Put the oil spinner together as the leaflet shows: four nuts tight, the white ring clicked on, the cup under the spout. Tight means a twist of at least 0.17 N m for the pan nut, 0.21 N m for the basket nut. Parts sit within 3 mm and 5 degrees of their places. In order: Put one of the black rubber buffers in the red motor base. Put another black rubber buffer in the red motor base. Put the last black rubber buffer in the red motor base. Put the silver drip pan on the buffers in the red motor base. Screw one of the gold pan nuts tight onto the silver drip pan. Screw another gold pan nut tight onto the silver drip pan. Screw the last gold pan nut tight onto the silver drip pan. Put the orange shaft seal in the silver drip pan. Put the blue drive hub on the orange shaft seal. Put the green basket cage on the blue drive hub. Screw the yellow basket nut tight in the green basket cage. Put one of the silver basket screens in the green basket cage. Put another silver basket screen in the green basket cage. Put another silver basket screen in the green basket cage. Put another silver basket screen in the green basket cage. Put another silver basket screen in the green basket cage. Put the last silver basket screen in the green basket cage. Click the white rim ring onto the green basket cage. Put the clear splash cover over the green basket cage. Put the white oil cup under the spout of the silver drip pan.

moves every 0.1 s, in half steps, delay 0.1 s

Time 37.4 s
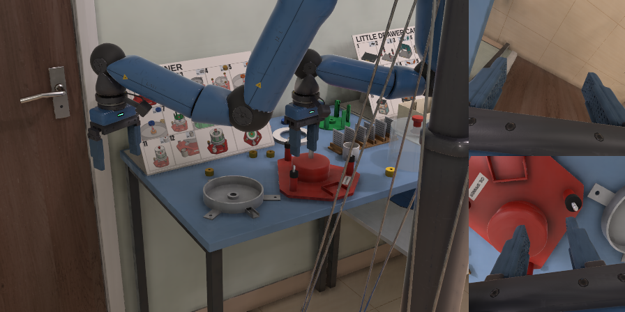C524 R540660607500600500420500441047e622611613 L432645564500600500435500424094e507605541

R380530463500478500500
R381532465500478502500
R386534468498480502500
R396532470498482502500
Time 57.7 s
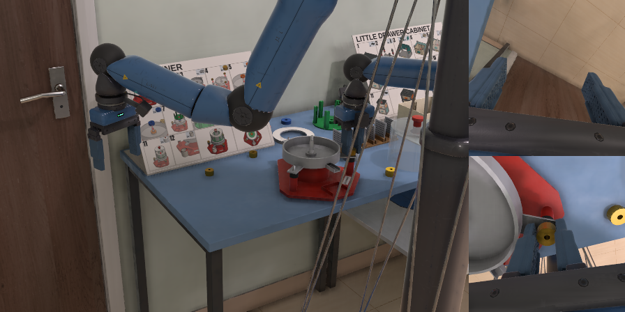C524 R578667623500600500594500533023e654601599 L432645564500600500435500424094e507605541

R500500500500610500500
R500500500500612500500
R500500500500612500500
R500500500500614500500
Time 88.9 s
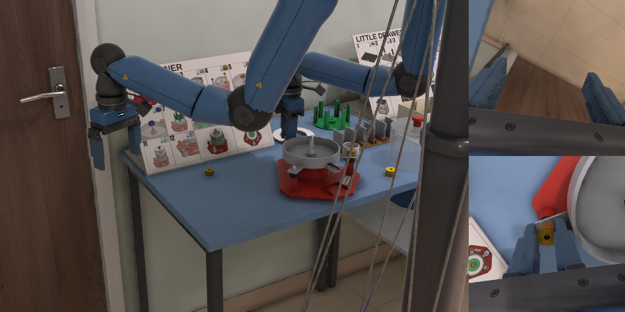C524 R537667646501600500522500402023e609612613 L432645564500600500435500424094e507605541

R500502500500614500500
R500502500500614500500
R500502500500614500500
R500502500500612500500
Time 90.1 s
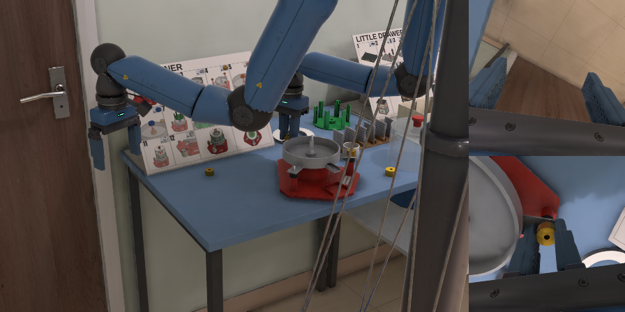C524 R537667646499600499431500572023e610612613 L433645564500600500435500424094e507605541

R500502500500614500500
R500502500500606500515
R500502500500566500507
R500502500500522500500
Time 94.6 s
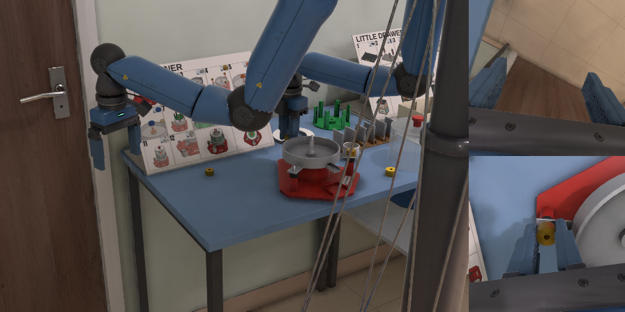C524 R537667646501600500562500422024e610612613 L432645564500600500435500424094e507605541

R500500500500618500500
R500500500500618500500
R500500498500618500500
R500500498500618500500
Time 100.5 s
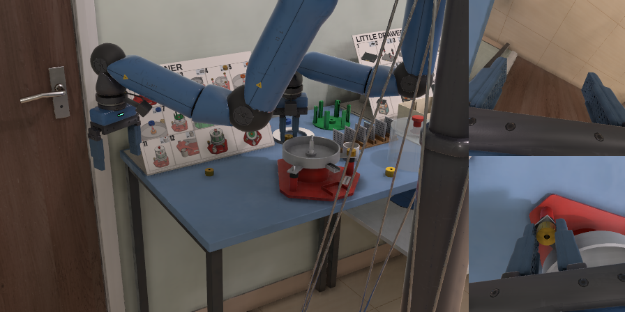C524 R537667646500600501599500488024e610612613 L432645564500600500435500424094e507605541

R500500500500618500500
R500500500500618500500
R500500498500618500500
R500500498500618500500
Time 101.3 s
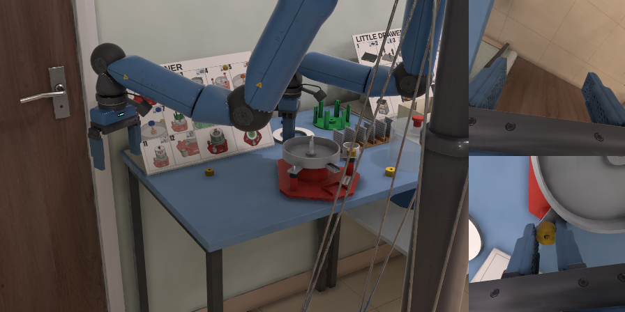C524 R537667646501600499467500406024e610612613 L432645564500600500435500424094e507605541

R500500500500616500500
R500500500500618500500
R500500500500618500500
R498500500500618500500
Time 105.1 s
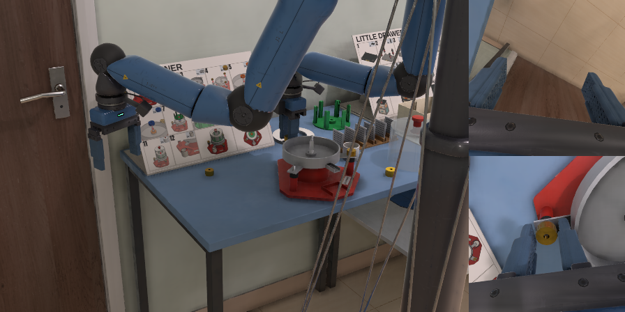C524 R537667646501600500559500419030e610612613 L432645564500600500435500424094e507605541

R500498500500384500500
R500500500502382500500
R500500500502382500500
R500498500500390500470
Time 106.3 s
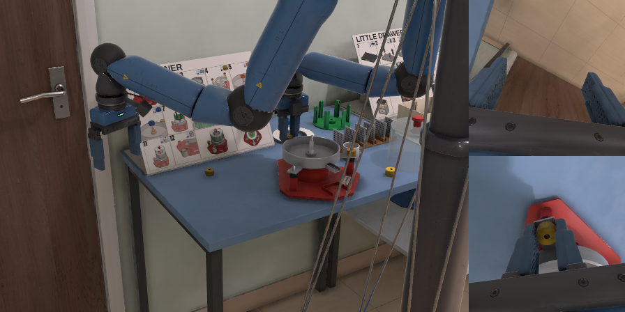C524 R537667646500600501595499532024e610612613 L432645564500600500435500424094e507605541

R500500498500618500500
R500500498500616500500
R500500498500616500500
R500500498500618500500
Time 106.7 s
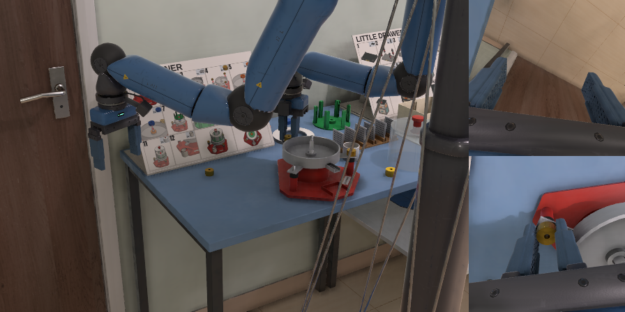C524 R537667646501600501584499447024e610612613 L433644564500600500435500424094e507605541

R500500498500618500500
R500500498500618500500
R500500498500618500500
R498500498500618500500
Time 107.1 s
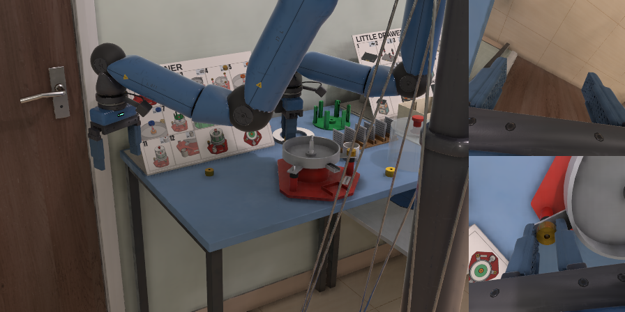C524 R537667646501600500511499401024e609612613 L432645564500600500435500424094e507605541

R498500498500618500500
R498500500500618500500
R498500500500616500500
R498500500502616500500
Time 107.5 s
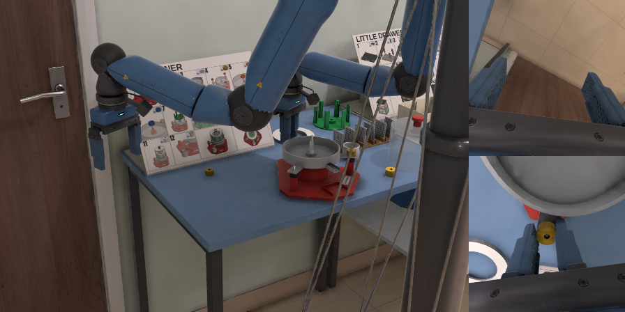C524 R537667646501600499429499429024e609612613 L433644564500600500435500424094e507605541

R498500500502618500500
R498500500500618500500
R498500500500618500500
R498500500500618500500
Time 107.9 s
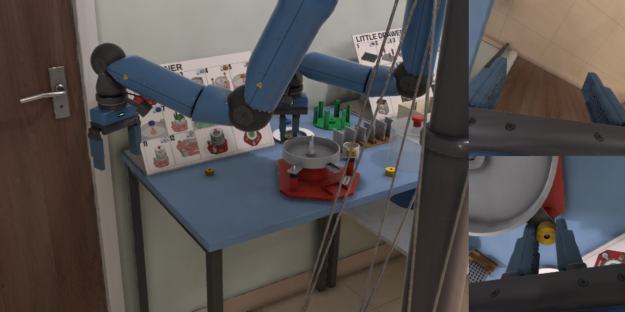C524 R537667646500600499401500510024e610612613 L433644564500600500435500424094e507605541

R500500500500618500500
R500500500500618500500
R500502500500618500500
R500502500500618500500
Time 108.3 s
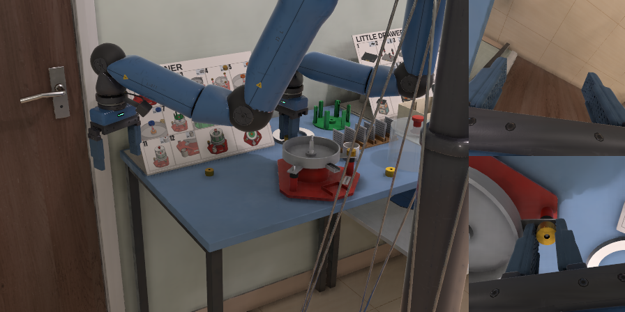C524 R537667646499600500446500584024e610612613 L432645564500600500435500424094e507605541

R500502500500610500514
R500502500500568500506
R500500500500524500500
hold
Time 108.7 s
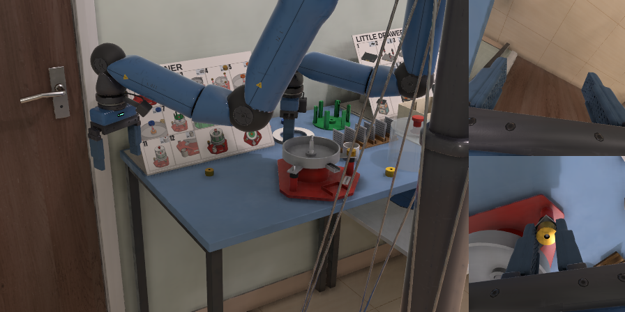C524 R537667646499600500517500599024e610612613 L433644564500600500435500424094e507605541

hold
hold
hold
hold
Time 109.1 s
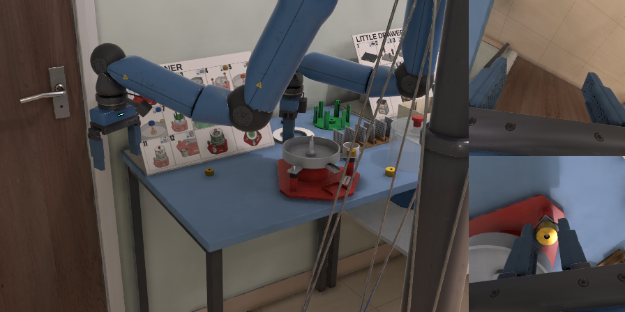C524 R537667646499600500519500598030e610612613 L432645564500600500435500424094e507605541

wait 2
R500500500500450500500
R500500500500400500500
R500500500500384500500
R500500498500384500500
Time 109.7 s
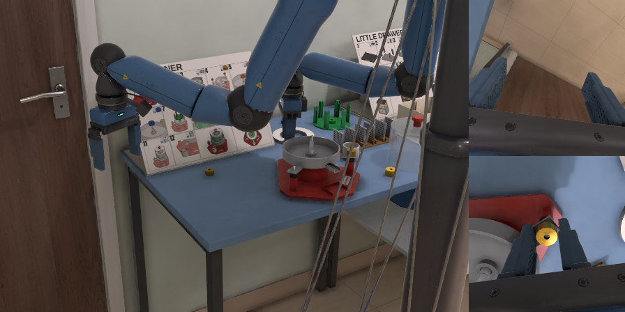C524 R537668646499600500481500598030e610612613 L432645564500600500435500424094e507605541

R500500498500382500500
R502498500500382500500
R502498500500382500500
R500500500500382500500
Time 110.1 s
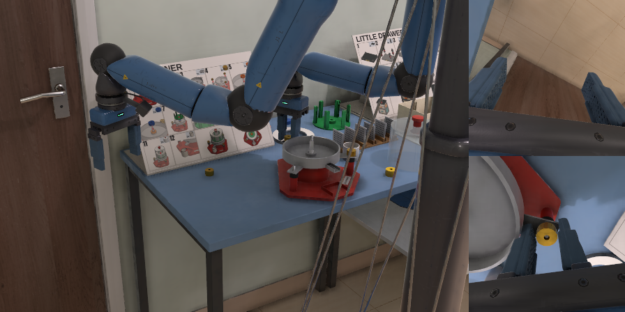C524 R537667646499600499412500547030e610612613 L432645564500600500435500424094e507605541

R500500500500382500500
R500500500500384500500
R500498500500382500500
R500498500500382500500
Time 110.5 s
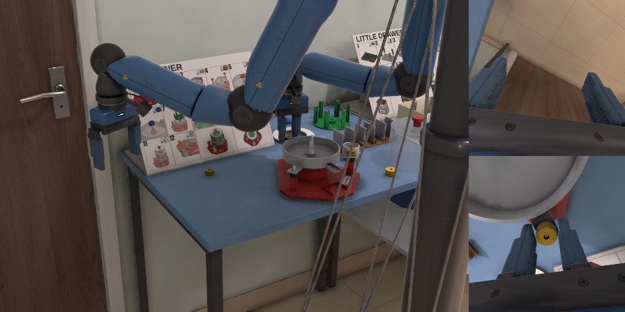C524 R537668646500600499408500461030e610612613 L432645564500600500435500424094e507605541

R500500500500382500500
R502500500500382500500
R500498500500384500500
R500500500500384500500
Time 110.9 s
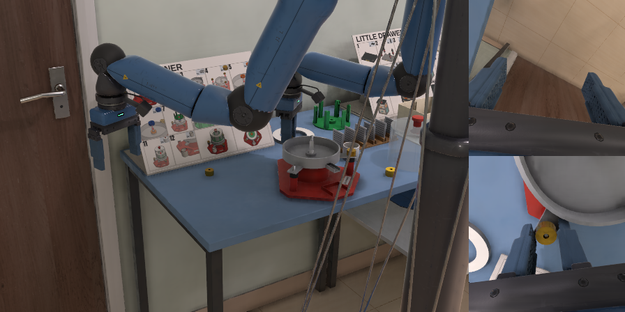C524 R537667646501600499474500404030e610612613 L432645564500600500435500424094e507605541

R500500500500382500500
R502500500500382500500
R500498502500382500500
R500498502500382500500
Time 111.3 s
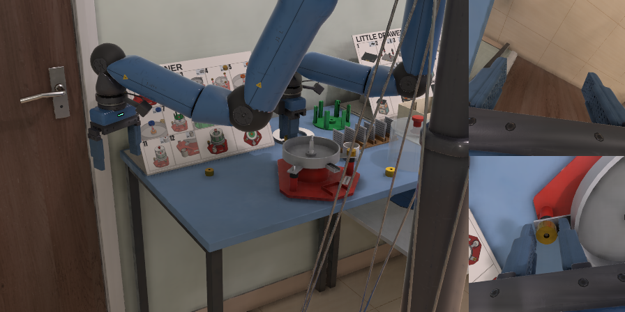C524 R537667646501600500558499419030e610612613 L432645564500600500435500424094e507605541

R500500500500382500500
R500500500500384500500
R500500500500382500500
R500498500500390502470
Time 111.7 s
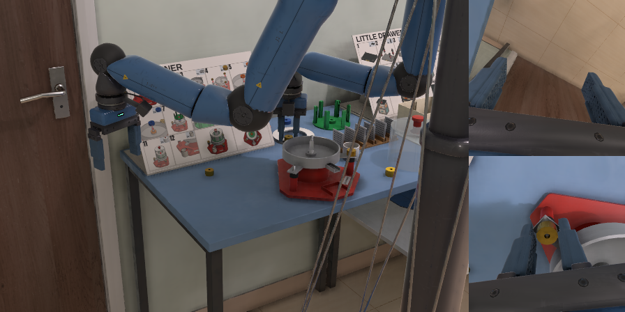C524 R537667646501600501600499495030e610612613 L432645564500600500435500424094e507605541

R500498500500432502500
hold
R500500500500496500500
hold
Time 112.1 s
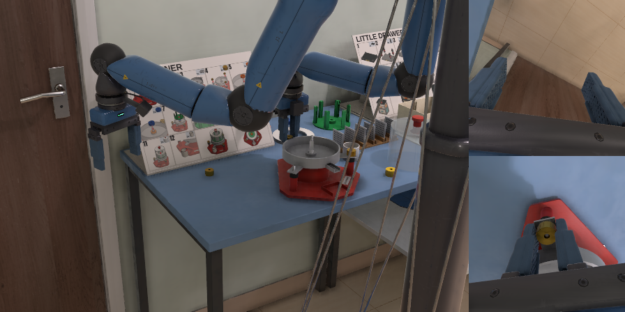C524 R537667646500600501589500546024e610612613 L432645564500600500435500424094e507605541

hold
hold
hold
R500500500500548500500
R500500500500594500500
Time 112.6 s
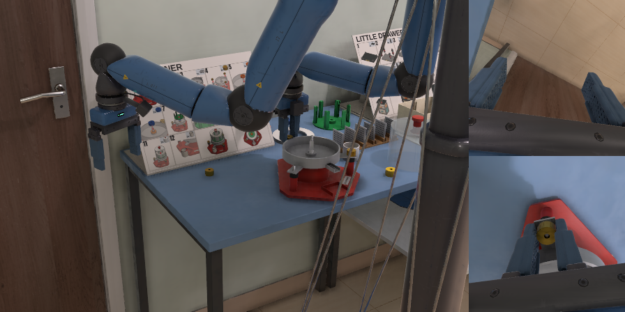C524 R537667646500600501591500542024e610612613 L432645564500600500435500424094e507605541

R500500498500608500500
R500500498500608500500
R500500498500608500500
R500500498500610500500
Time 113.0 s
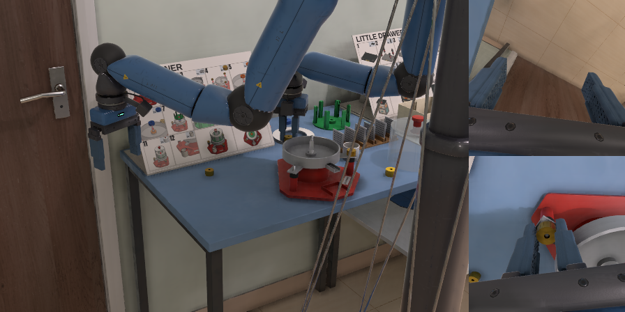C524 R537667646501600501593500463024e610612613 L433645564500600500435500424094e507605541

R500500498500610500500
R500500498500608500500
R500500498500610500500
R500500500498610500500
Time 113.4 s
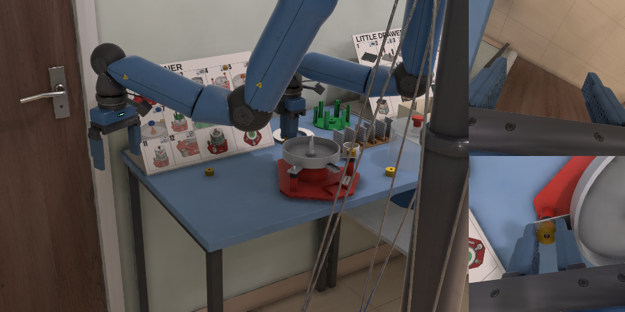C524 R537667646501600501535500406024e610612613 L432645564500600500435500424094e507605541

R500500500498610500500
R500500500500610500500
R500500498500610500500
R500500498500608500500
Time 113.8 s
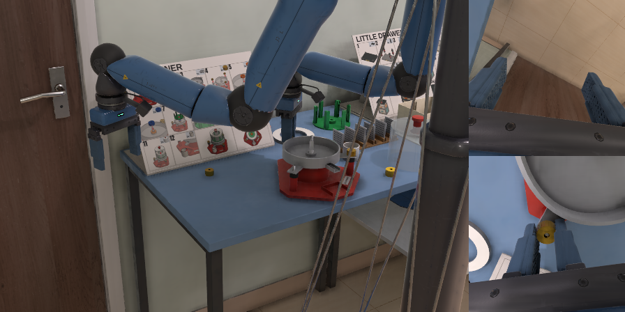C524 R537667646501600500454500411023e609612613 L432645564500600500435500424094e507605541

R500500498500608500500
R500500498500610500500
R500500498500610500500
R500500498500608500500
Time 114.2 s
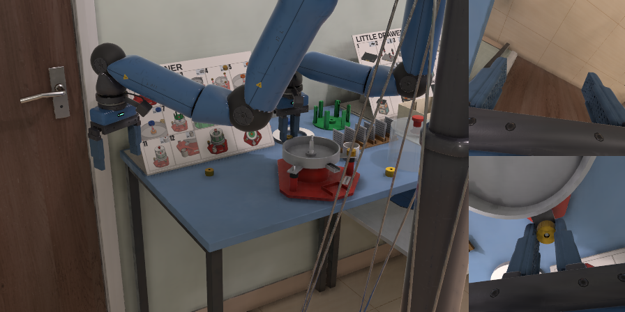C524 R537667646500600499403500474023e610612613 L432645564500600500435500424094e507605541

R500502498500610500500
R500502498500610500500
R500502498500608500500
R498502498500610500500
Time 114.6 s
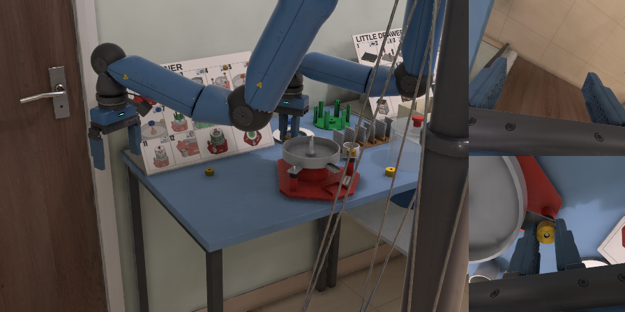C524 R537667646499600499422500562023e610612613 L433644564500600500435500424094e507605541

R498502498500610500500
R498502498500602500500
R498502498500564500500
hold
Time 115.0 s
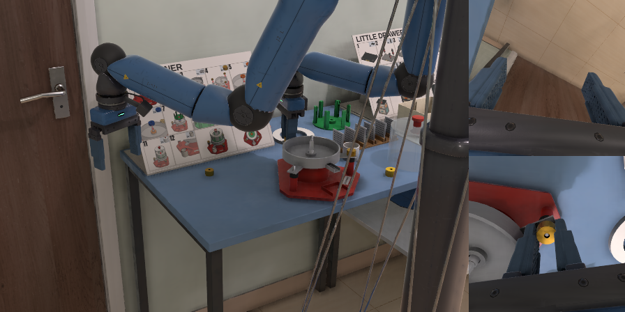C524 R537667646499600500476500597023e610612613 L433644564500600500435500424094e507605541

R500502500500506500500
hold
R500502500500504502515 L500500502500500500460
R500502500500502502509 L508506511500496500460
R500498500500502500500 L519512525500492500460
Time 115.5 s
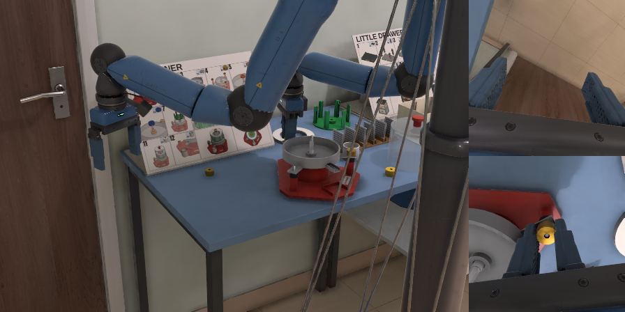C524 R537667646499600500480500598023e610612613 L433645564500600500435500424094e507605541

R500484500 L536524548500486500500
R498468500 L553534571500480500500
R495460507500498500500 L566542585500474500460
R491460518500490500500 L571546592500472500470
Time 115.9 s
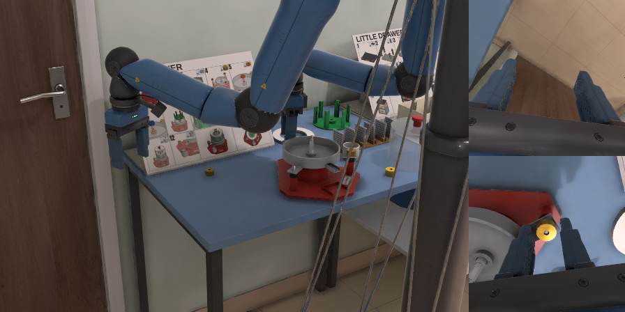C524 R537664646499600500480500598032e610612613 L440650574500600500444500417066e512606543

R478468543500480500500 L574550593502470500500
R466476564500472498500 L572550596502470500500
R467486560500474498500 L572550596502470500500
R478492541500480498500 L570548596502470500500
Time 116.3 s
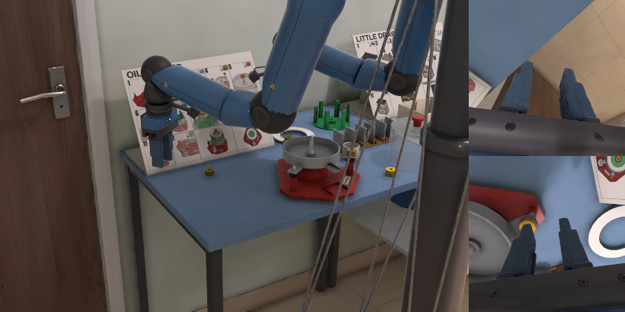C524 R532657655499600500467500594032e602612618 L456660594500600500464499407036e520608547

R489496518 L572548596500472500500
L574546595502472500500
R502498500 L568542586502472500500
L558536576502476500500
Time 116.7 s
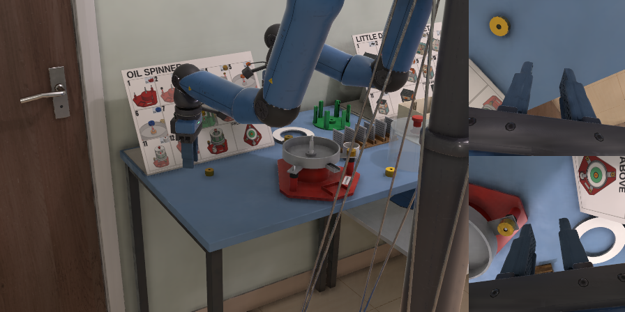C524 R529656661500600499459501591032e597611621 L472671616500600499485499401036e522607554

L542528557502484500500
L525516536502490500500
L509506516502494500500
L501500506
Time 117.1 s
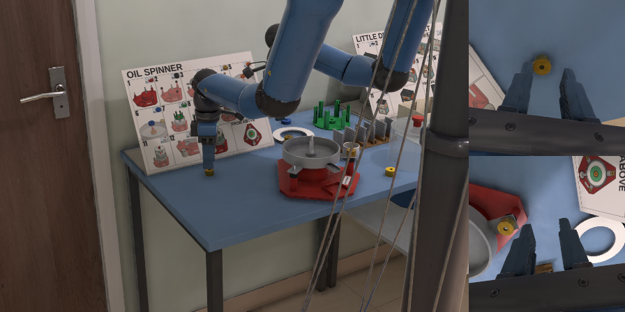C524 R529656661500600500459500591032e597611621 L482678628500600499498499400036e523605561

hold
hold
L500514500
L498530500
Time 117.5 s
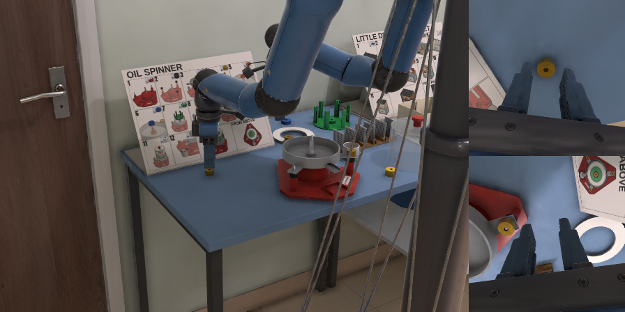C524 R529656660500600500459500591032e597611621 L482678629500600500499500400036e523604562

L498534500
L498530500
L500518500
hold
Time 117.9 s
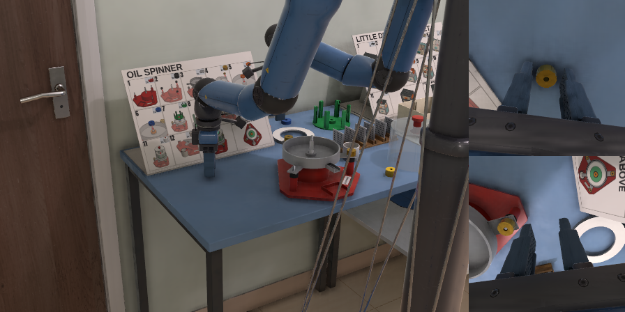C524 R529656661500600500459500591032e597611621 L482685629500600500499500400036e521603563

hold
L500498500500500500464
hold
hold
hold
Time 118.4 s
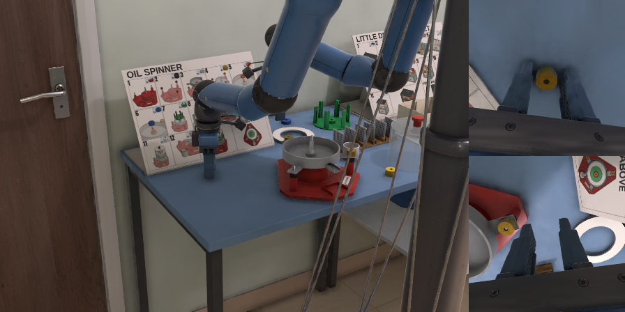C524 R529656661500600500459500591032e597611621 L482685629500600500499500400036e521603564

hold
hold
hold
hold
L504488497
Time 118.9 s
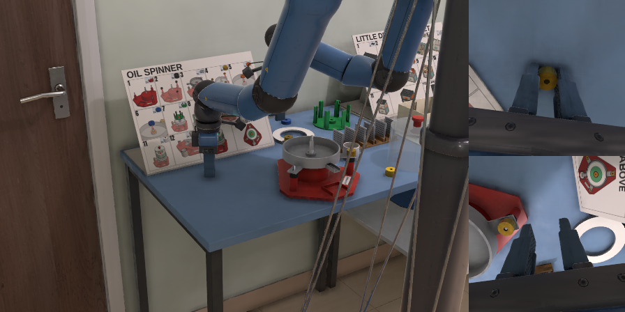C524 R529656661500600500459500591032e597611621 L482685629500600500499500400022e521603564

L509474494500494500500
L529464484500480500500
L555458469500464500500
L579454454500448500500
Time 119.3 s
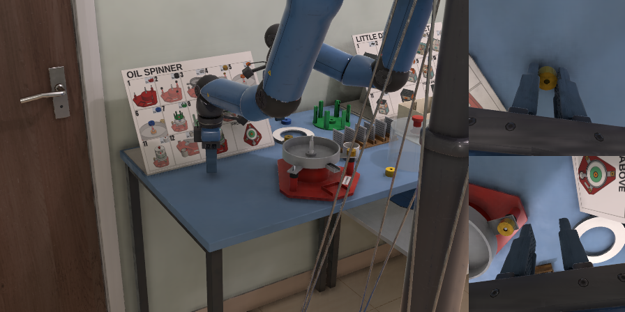C524 R529656661500600500459500591032e597611621 L484681628500600500506500400022e524606560

L597450444500436500500
L606450440498430500500
L609454442498428498500
L609456444500428498500
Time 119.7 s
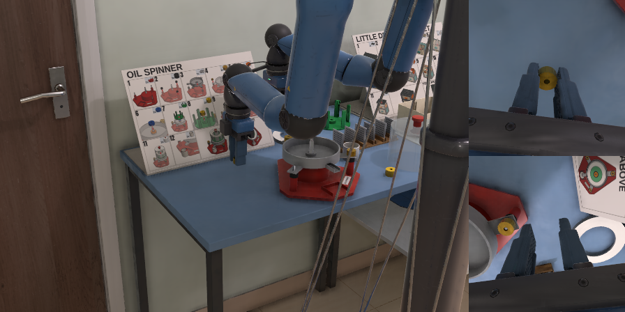C524 R529656660500600500459500591032e597611621 L504670616499600500549501413022e536611543

L607458444500430498500
L602462447500434498500
L591468453500442498500
L567478466500456498500
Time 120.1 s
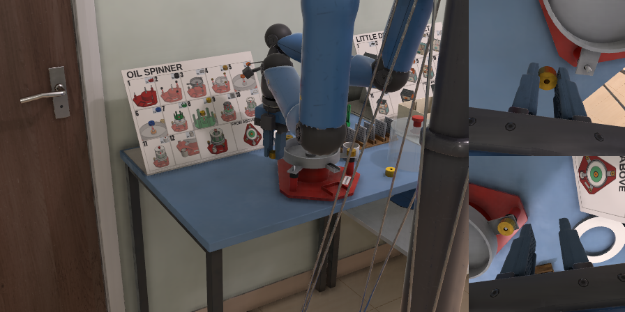C524 R529656661500600500459500591032e597611621 L527661605499600500586501449022e542612526

L541488482500474498500
L519496492500488498500
hold
hold
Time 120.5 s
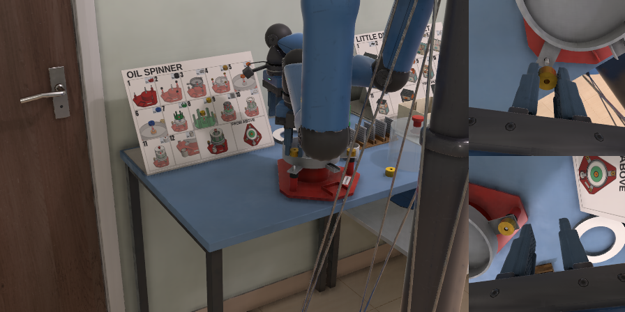C524 R529656660500600500459500591032e597611621 L537657599500600500595500470022e542612521

hold
L502516500
L502530500
L500534500
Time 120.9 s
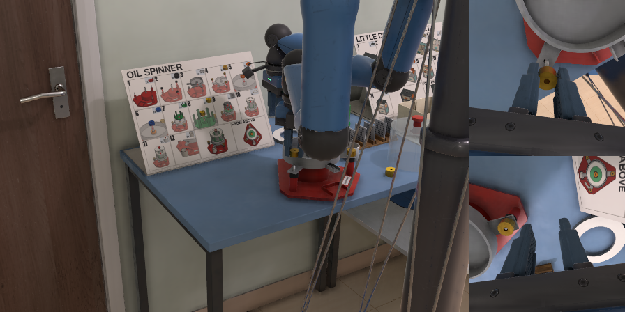C524 R529656660500600500459500591032e597611621 L537660600500600500595500470022e542612520

L500530500502498500500
L500524500
L500518500
L500512498
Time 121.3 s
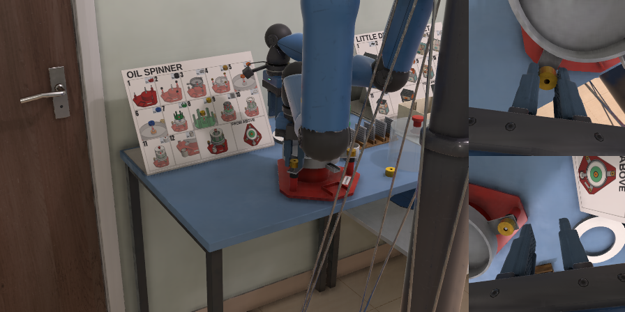C524 R529656661500600500459500591032e597611621 L537666600500600501596500471022e542611519

hold
hold
L502500498500550500500
L502500498500598500500
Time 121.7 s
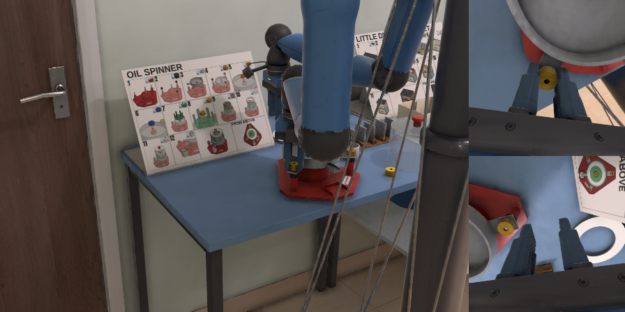C524 R529656661500600500459500591032e597611621 L537667600500600501596500471022e542611519

L502500498500614500500
L502500498500614500500
L502500498500614500500
L502500498500616500500
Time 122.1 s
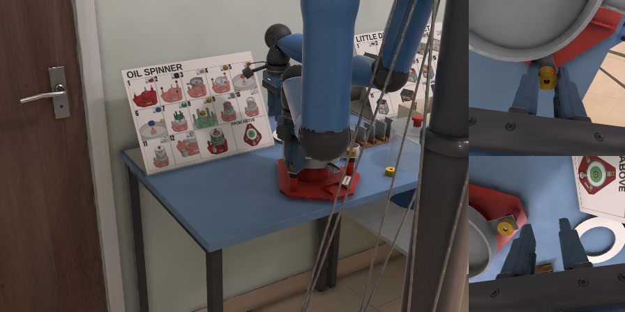C524 R529656661500600500459500591032e597611621 L537667600501600501546500411022e542611519

L502500498500616500500
L502500498500614500500
L502500498500614500500
L502500498500616500500
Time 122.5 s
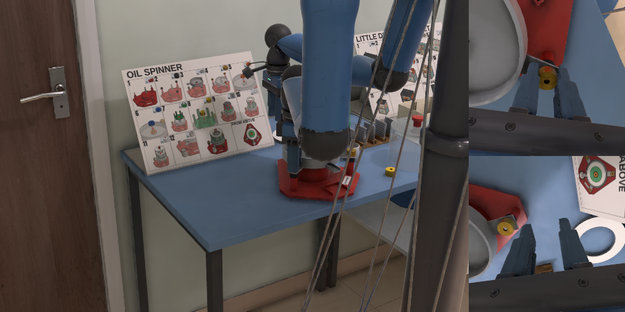C524 R529656661500600500459500591032e597611621 L537667600501600500462500408022e542612520

L502500498500616500500
L502500498500614500500
L502500498500616500500
L500500498498616500500
